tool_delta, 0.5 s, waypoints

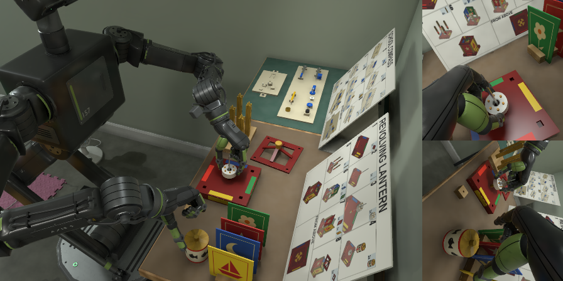R -57 646 461, 44 88 -17, 37 0 93, 64, tips 15 -7 124, 15 100 125, 6 44 74, -10 40 66, -21 39 60. L 37 694 685, -14 94 -31, -91 0 42, 21, tips 15 -21 124, 15 -71 125, 6 -44 63, -10 -43 56, -22 -42 51. Base. Camera 1540, -2 65 76, 100 2 0

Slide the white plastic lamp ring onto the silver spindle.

R500500500500500500501t500501500i500500500m500500500r500500500l500500500 L499500505500500500485t501491498i501509498m500500500r500500500l500500500 B500500500
